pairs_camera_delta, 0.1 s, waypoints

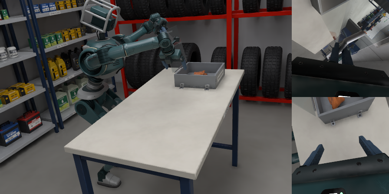R 166 -167 1505, 36 56 74, 86 9 -49, 100. L 125 -408 1772, 28 72 -64, 46 -69 -57, 10. Base. Camera 1410, -11 -92 -37

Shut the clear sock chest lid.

R: position x=+0 y=+0 z=+1 rotation rx=-0.1 ry=+0.0 rz=+0.0 | L: position x=+45 y=-10 z=-28 rotation rx=+2.8 ry=-3.9 rz=-2.4 grip=-10 | base forward=+0 left=+0 turn_left=+0.0
